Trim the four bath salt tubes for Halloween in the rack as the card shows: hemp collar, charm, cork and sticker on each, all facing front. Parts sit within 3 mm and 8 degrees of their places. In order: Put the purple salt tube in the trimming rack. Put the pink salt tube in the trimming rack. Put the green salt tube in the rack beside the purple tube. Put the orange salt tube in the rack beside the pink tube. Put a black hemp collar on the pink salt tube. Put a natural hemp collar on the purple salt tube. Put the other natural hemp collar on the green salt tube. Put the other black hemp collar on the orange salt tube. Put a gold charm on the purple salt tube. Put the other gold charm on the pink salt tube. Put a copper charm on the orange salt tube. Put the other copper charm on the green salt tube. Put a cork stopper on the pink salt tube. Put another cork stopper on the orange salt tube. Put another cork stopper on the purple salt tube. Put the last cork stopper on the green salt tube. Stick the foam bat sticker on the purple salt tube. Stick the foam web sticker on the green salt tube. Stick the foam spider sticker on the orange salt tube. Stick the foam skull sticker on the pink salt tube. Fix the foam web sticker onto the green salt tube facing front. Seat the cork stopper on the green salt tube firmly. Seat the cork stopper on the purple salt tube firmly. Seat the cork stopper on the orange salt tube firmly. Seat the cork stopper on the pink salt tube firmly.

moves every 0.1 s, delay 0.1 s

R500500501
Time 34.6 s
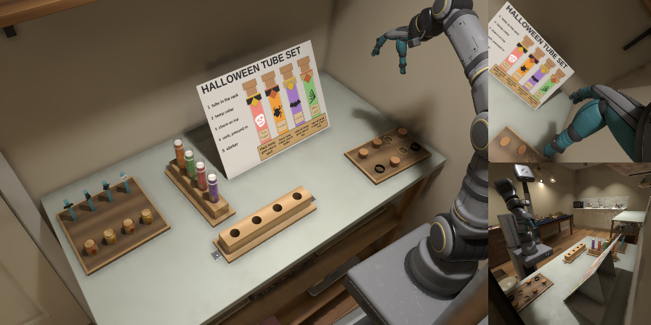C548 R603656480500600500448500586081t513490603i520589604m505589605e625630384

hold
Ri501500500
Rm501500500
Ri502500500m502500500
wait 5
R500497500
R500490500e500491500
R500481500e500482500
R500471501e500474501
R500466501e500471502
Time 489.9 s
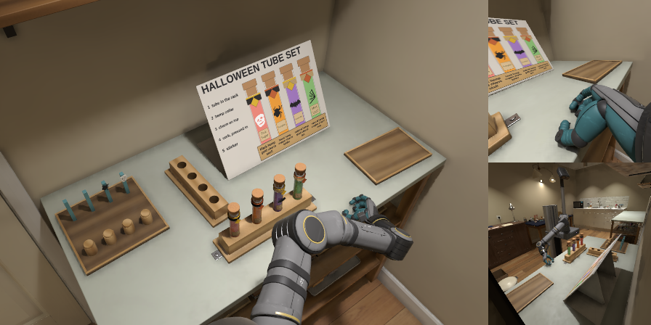C548 R581742424434559547557498582014t514521590i514558592m505536562e535677359

R499499502
R499500501
R499501501
hold
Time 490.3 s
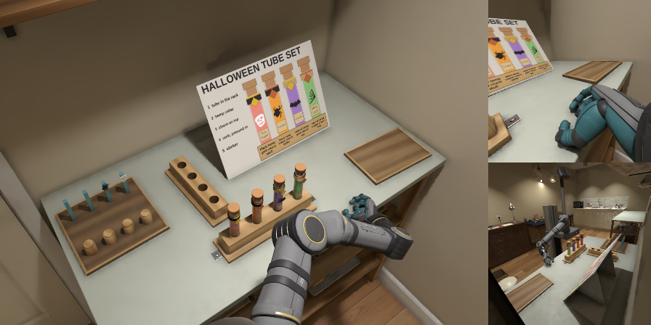C548 R581741424434559547557498582014t514521590i514558592m505536562e535677359

hold
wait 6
R499501500
hold
hold
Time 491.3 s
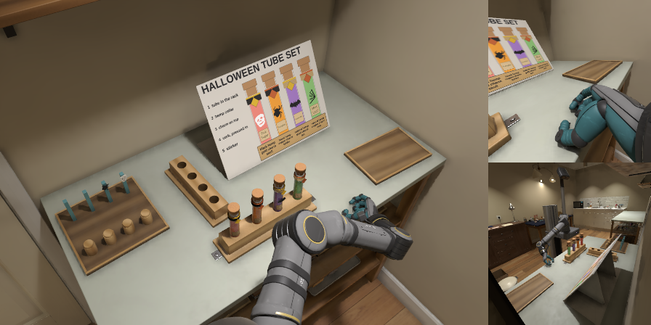C548 R581742424434559547557498582014t514521590i514558591m505536562e535677359

R500501500
hold
hold
Rt500500501
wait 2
R499499501t499499501
R499498501
R499497501
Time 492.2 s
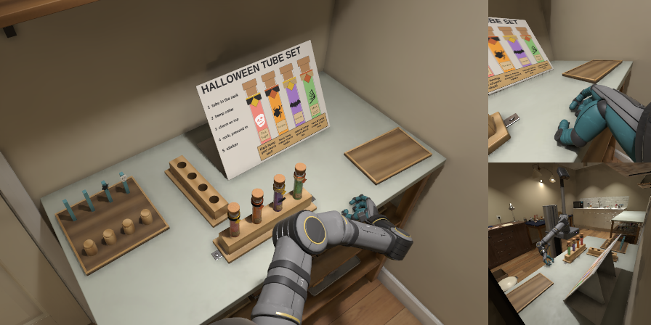C548 R582742424434559547557498582014t515521591i514558591m505536562e535677359

R499495501t499499500
R500494501
R500492501t500500499
R500492501
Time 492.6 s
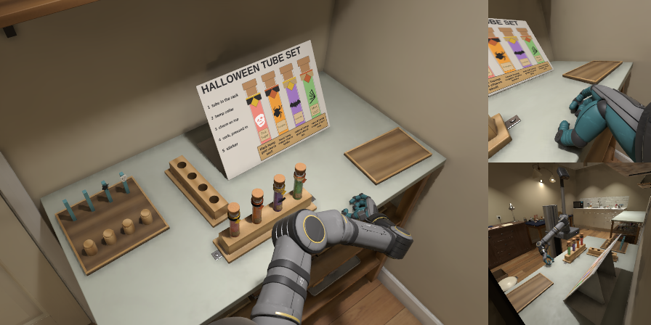C548 R581741424434559547557498582015t514520591i514558591m505536562e535676359

R500492500
R499494500
hold
hold
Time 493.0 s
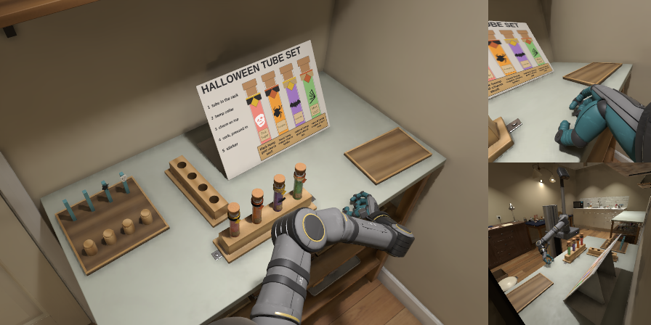C548 R582739424434559547557498582014t514520590i514558591m505536562e535675359

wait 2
R500499500500498495500
R499498501500496490500
R499496501499493484500
R498495502499492480500
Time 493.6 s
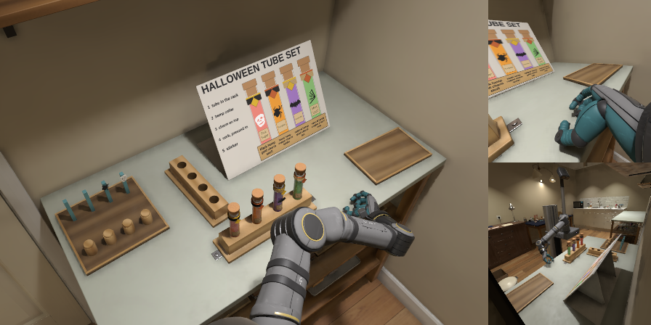C548 R582738424435561546555496583014t514520590i514558592m505536562e534674359

R498494503499491477500
R499494503499491476500
R499494503499491476500
R499494503499491476500e483500503
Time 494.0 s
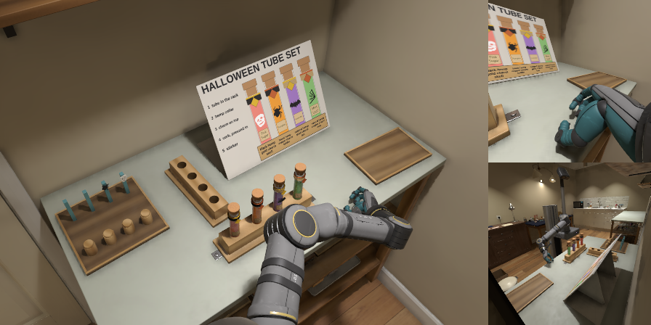C548 R581738425444572541547487587014t514520590i514558591m505536562e530673360

R498494503499491476500e480502503
R498494503499490475500
R497495502499490475500
R498495503499490475500
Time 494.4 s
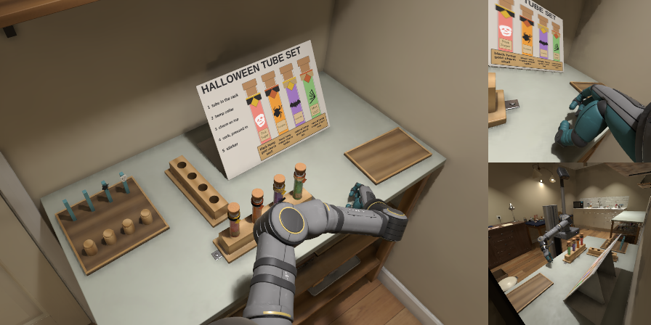C548 R582736425461585536535478591014t514520590i514558591m505536562e525674361

R498496503499491476500
R498496503499491476500
R498496504498491476500
R498497504498491475500
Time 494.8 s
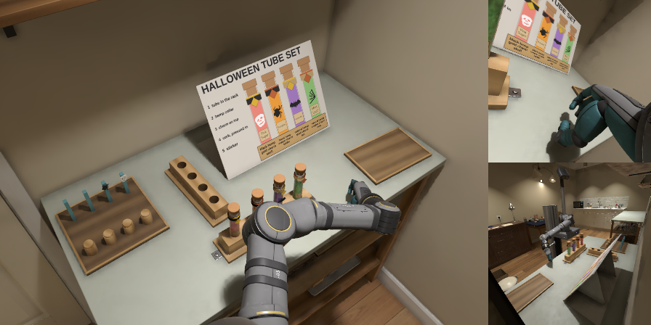C548 R582735426480593532518472594014t514520590i514558591m505536562e519674361

R498498506498491475500
R499501506499491475500e481512500
R499502506499491476500e482514499
R500503507499490476500e485516498
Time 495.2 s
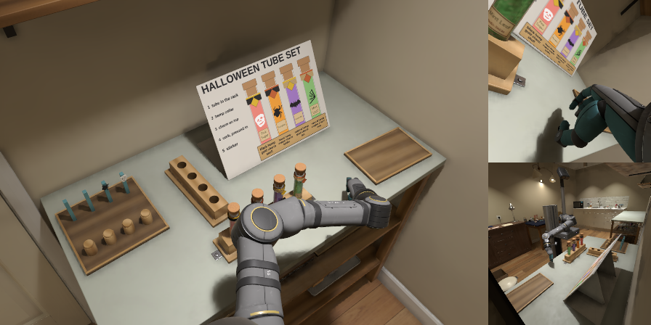C548 R582734427502596529502471596014t514520590i514558592m505536562e513676361

R499503508499490476500e485516498
R500504508499490475500
R500505509499491475500
R501505509499491475500
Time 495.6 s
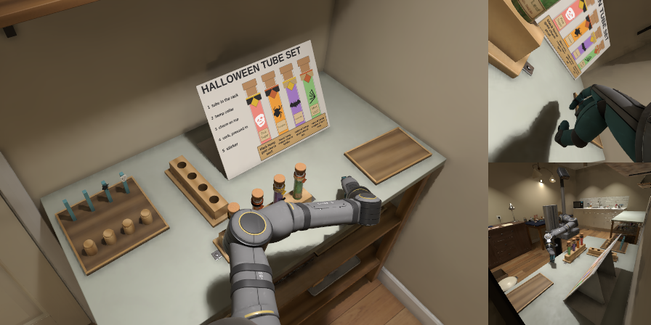C548 R583735429522593530485473595014t514520590i514558591m505536562e509680361

R501505509499491476500
R501505509499491476500
R501505508499491476500
R500505508499491476500e490524494
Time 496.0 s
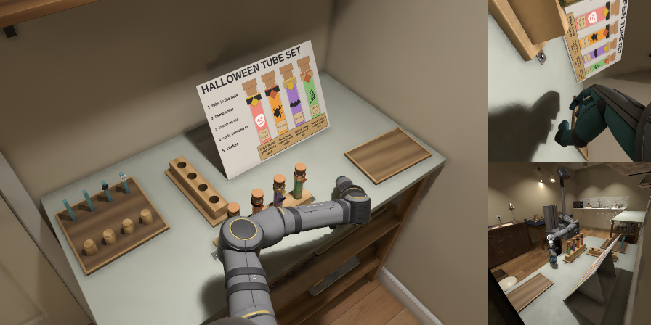C548 R584737432542585532470480593014t514520590i514558591m505536562e505685360

R500504508499490476500e491524493
R501504508499491476500e493519494
R501504507499492478500e495510497
R501504506499493482500e496502498
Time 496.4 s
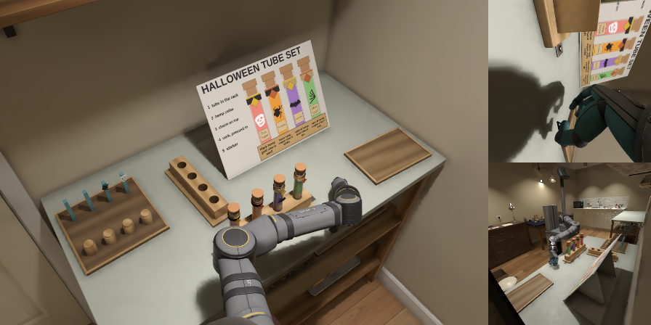C548 R585738435561571537455492589014t514520590i514558591m505536562e502692358

R500503503500495488500e498499500
hold
hold
hold
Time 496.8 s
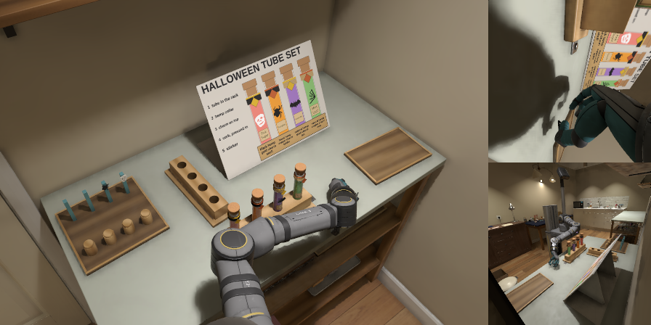C548 R585738437569560541449500586014t514520590i514558591m505536562e501693358

hold
R500500500
hold
hold
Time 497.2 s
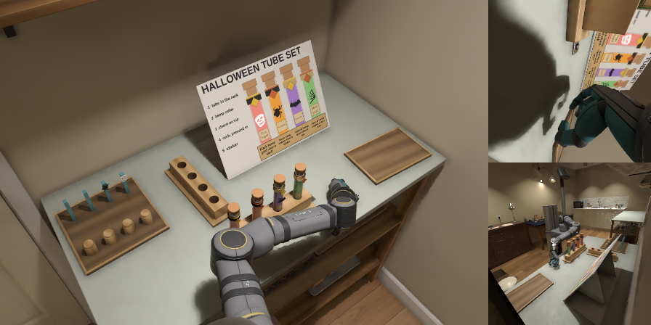C548 R585738436569560541449500586014t514520590i514558591m505536562e501692358

hold
R499502500
R498504499
R498505499
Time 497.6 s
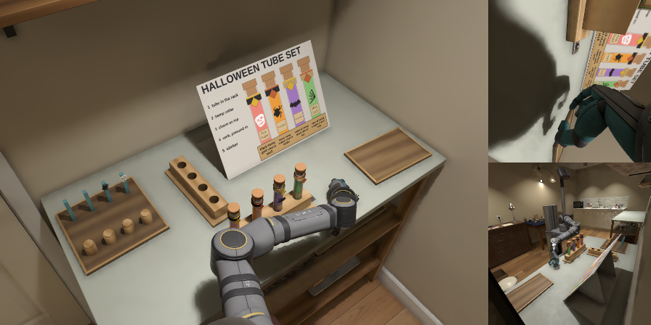C548 R585739436569560541449500586014t514520590i514558592m505536562e501693358

R498505498500501500500
R498504498
R497502498
R496501498
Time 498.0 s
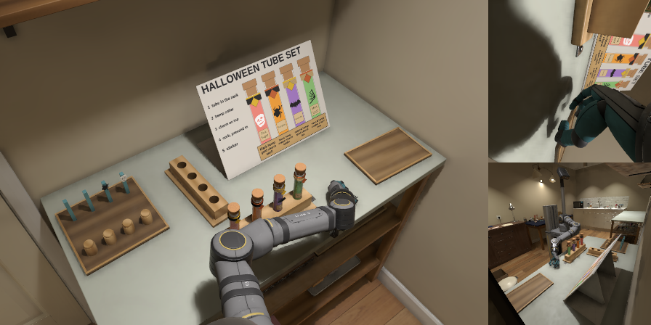C548 R585740436569560540449500586014t514520590i514558591m505536562e501693357

R496501498
R496501498
R496502497
R496502497
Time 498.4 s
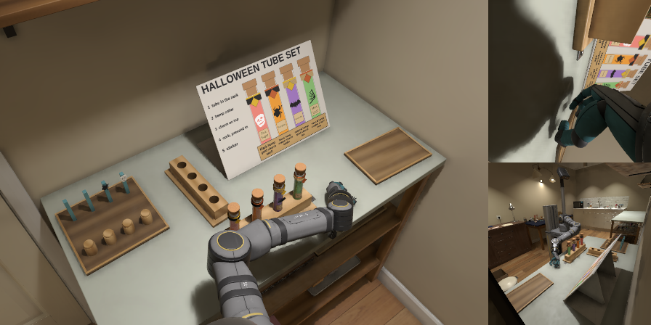C548 R584741435569560540450500586014t514520590i514558591m505536562e500693357

R495502497
R495502498
R496502498e497496500
R496502498e498493501
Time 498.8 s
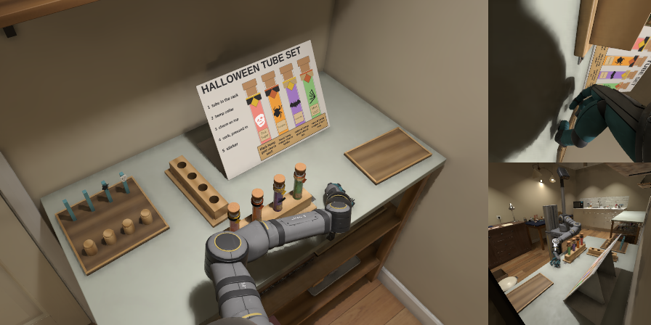C548 R582741434569560540450500586014t514520590i514558591m505536562e498694357

R497502498e499491502
R496502498
R496502498
R500500501i500499500
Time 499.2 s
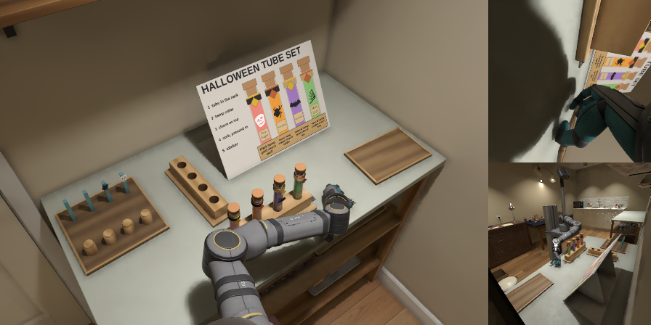C548 R581742434569560540450500586014t514521590i514559591m505536562e497692357

hold
hold
hold
Rt501500501
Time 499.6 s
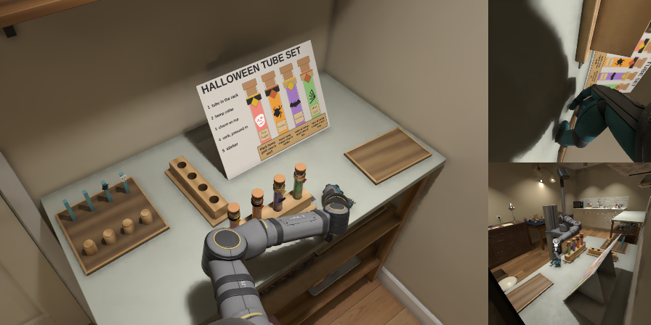C548 R581742434569560540450500586014t514521590i514558591m505536562e498691357

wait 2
R499499500
R497499499
R495499497t502500500
R493498496
R492495496e491500497
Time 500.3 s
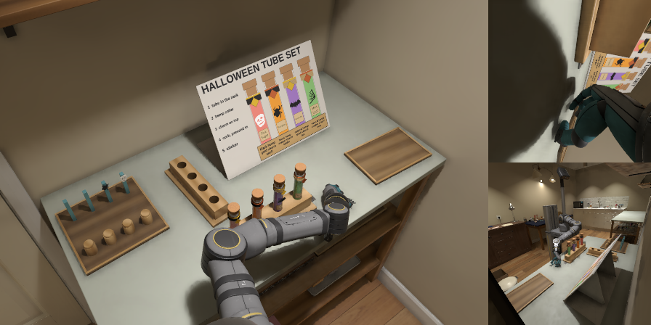C548 R581742434569560540450500586014t514521591i514558591m505536562e497691357

R492491495500500501500e490497497
R494488496499502503500t499500500
R497487496499504506500
R502489497499508510500
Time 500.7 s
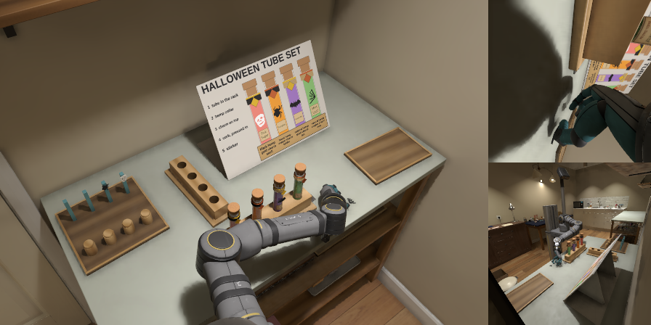C548 R578740432569561540450500587014t515521591i514558591m505536562e494690356

R505491498499511514500
R507493498499514517500
R508493499499515519500
R508494499499516520500
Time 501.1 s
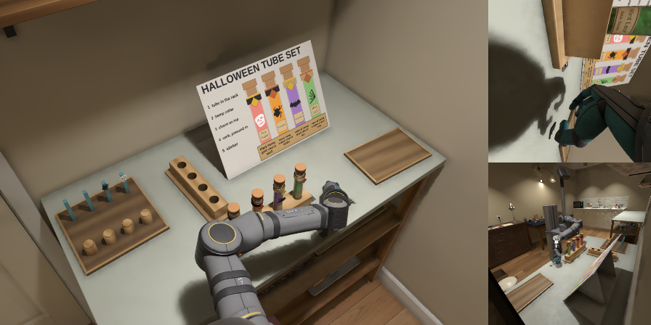C548 R579737431564569533459495591014t514521591i514558591m505536562e495683357

R509494499499516521500
R509495498499516521500e519476505
R508496499498516521500e520479504
R509496499498516521500
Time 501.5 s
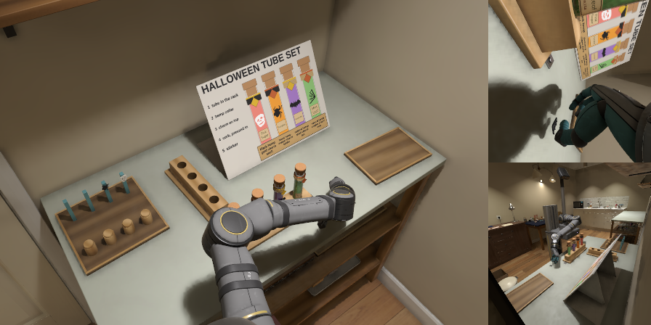C548 R581736430553582523476489596014t514521591i514558591m505536562e500675359

R509497499498516521500
R509498500499516520500
R509501500499516520500
R509503501499516520500
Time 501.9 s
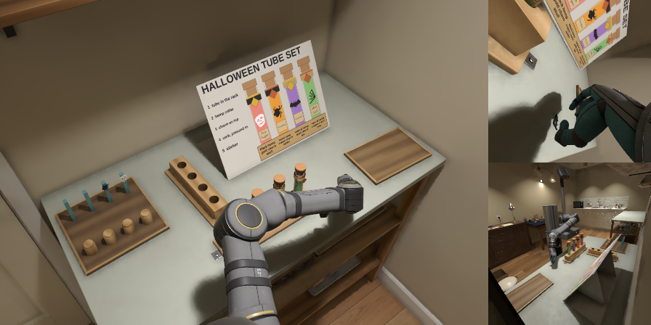C548 R584736430537592513495488599014t514521591i514558591m505536562e507669360

R509504501499516521500
R509505500499516520500
R507504499499515519500
R506504499499513517500
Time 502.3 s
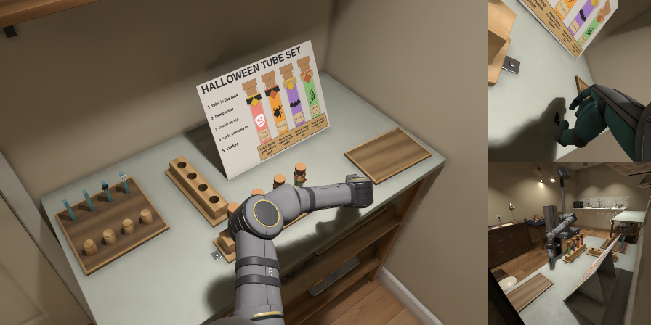C548 R586737430518598507514490598014t514521591i514558591m505536562e514667360

R505503500499510514500
hold
hold
R500500500500502502500
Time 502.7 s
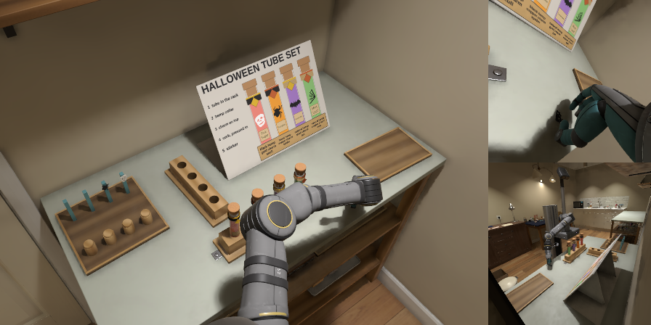C548 R587738430503600505527494596014t514521591i514558591m505536562e519667361

hold
hold
hold
hold
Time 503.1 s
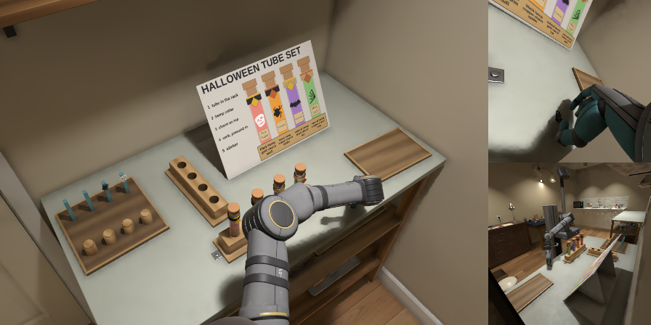C548 R587739430501600505529495596014t514521591i514558591m505536562e520667361

R499500500 B500499500
R498500499 B500498500
R496500498 B500496500
R495499497 B500494500
R493499495 B500493500
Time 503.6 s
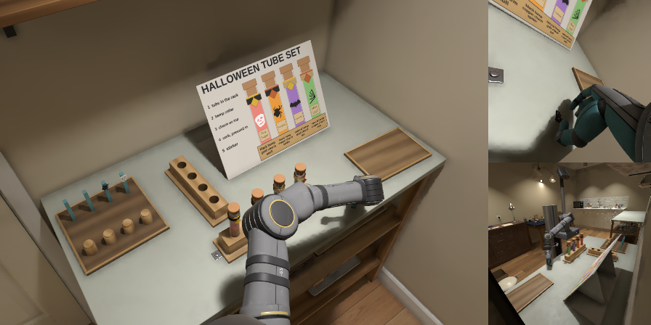C548 R587739430501600505529495596014t514521591i514558591m505536562e520667361

R492500494 B500491500
R490500493 B500490500
R488500492e485497499 B500489500
R488500492 B500488500
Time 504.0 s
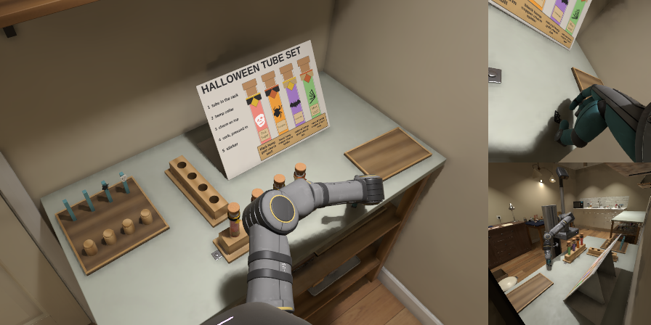C548 R588739430501600505529495596014t514521591i514558591m505536562e520666363

R485499491 B500486500
R486500490 B500485501
R484500489 B500484501
R483500488 B500484500
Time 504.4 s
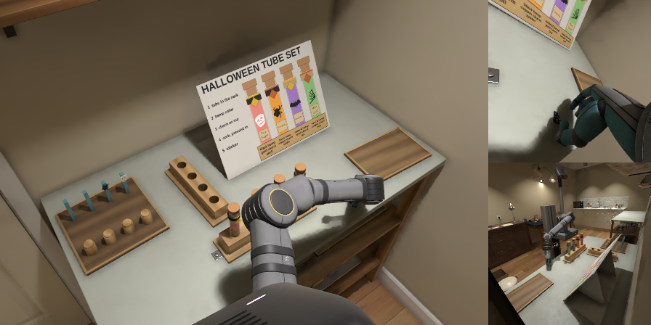C548 R588739430502600505529495596014t514521591i514558591m505536562e520664365

R482500487 B500483500
R482500488 B500482500
R482500487 B500482500
R482500487 B500482500
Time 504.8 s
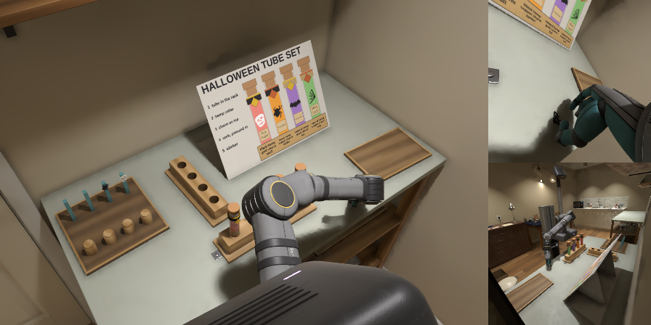C548 R588739431501600505529495596014t514521591i514558591m505536562e520661368

R481499487 B500482501
R480500486 B500481501
R481500487e481494493 B500481500
R481500487 B500482500
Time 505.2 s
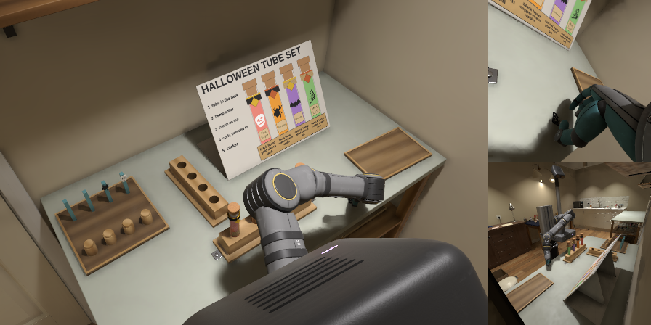C548 R588739431502600505529495596014t514521591i514558591m505536562e521659370

R482500487 B500483500
R482499487 B500483500
R483500488 B500484500
R484500489 B500485500
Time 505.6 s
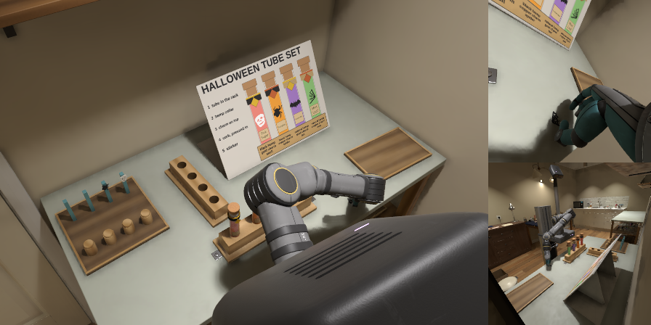C548 R589739431502600505529495596014t514521591i514558591m505536562e521657372

R484500489 B500486500
R485499490 B500486500
R487500491 B500487501
R488500492e488499494 B500489501
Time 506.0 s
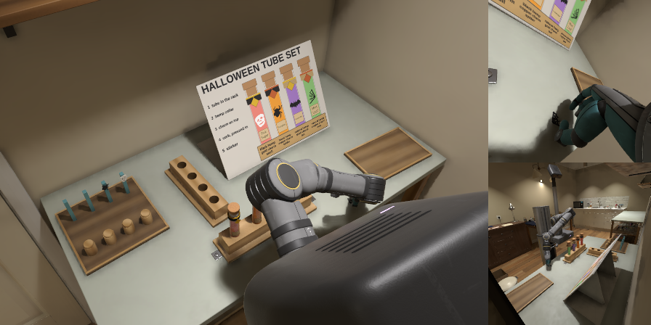C548 R589739431501600505529495596014t514521591i514558591m505536562e522655373

R489500493 B500491500
R491500493 B500492500
R492500495 B500493500
R495500496 B500495500
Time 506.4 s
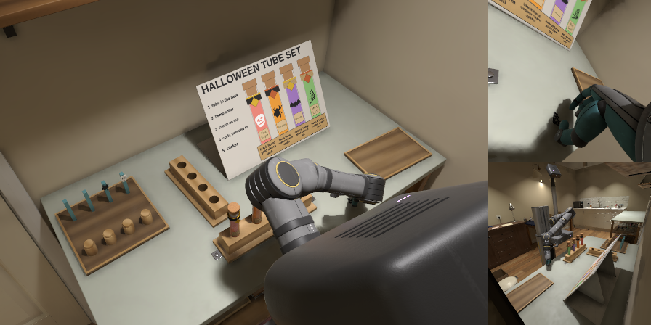C548 R588739431501600505528495596014t514521591i514558591m505536562e522654373

R495499497 B500496500
hold
hold
hold
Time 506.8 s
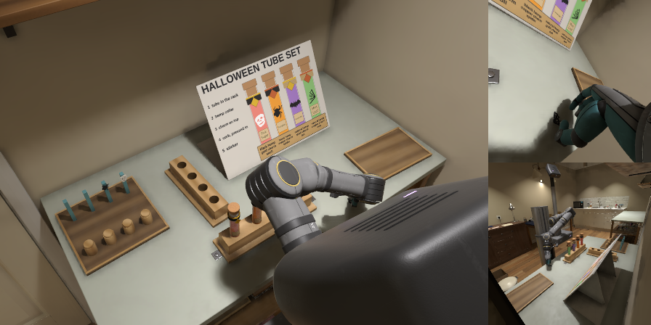C548 R588739431501600505528495596014t514521591i514558591m505536562e522653373

hold
hold
R501493500500498500500t499497500i499503500
R501487498499495500500t499492501i499508500
R503486495499489500500t498488502i498514502
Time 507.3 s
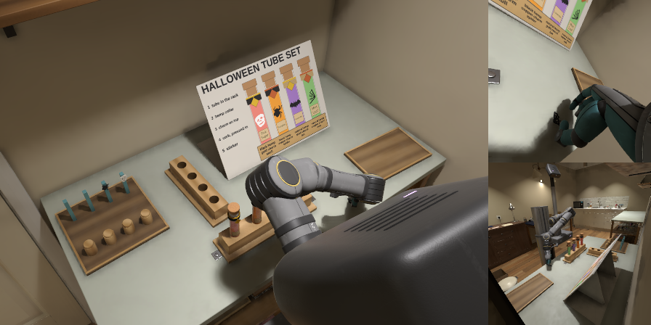C548 R588738431501600505528495596014t514520591i514558591m505536562e522653373

R503489492498483500500t499486508i499517509
R504494490497479500500t499485511i499518513
R504496490497476500500t500483511i500514510e516502509
R504497489496474500500t501489507
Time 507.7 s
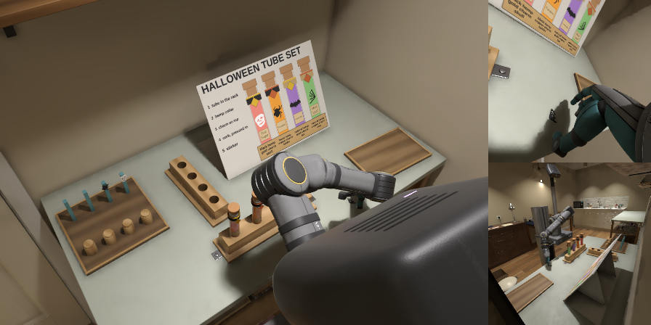C548 R589735429501600503515496599039t513506598i512577600m505536562e525651373

R504498489496473500500i501502501
R504498489496473500500t500498500
R505498489497474500500
R505498488497474500500
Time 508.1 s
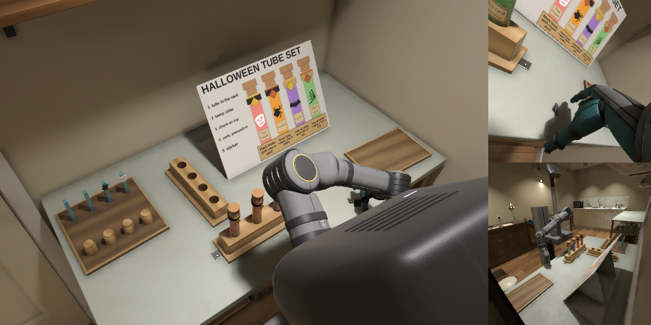C548 R590734425501600500487500599054t513494605i513585605m505536562e530652376

R505498488497474500500
R505499489497476500500e517507508
R504501490497478500500
R503505493498484500500
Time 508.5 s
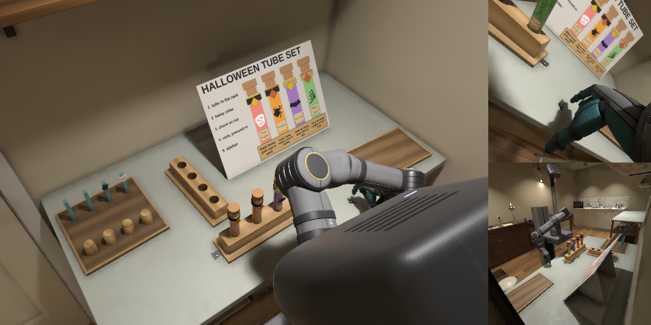C548 R591734421502600497459504591055t513493604i513585605m505536562e536652378

R502509495498490500500
R501509497499495500500
hold
hold
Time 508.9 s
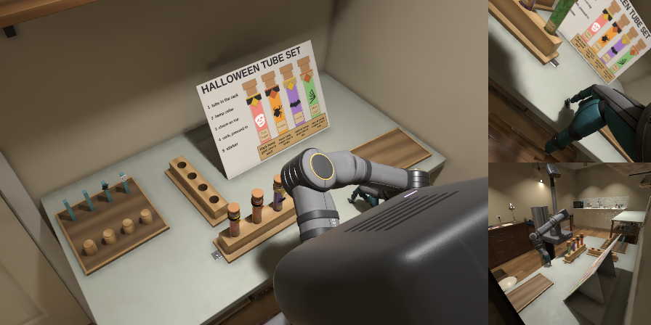C548 R592736420502600495449505586055t513493604i513585605m505536562e539655380

hold
hold
R498502501
R497505502
R497506502
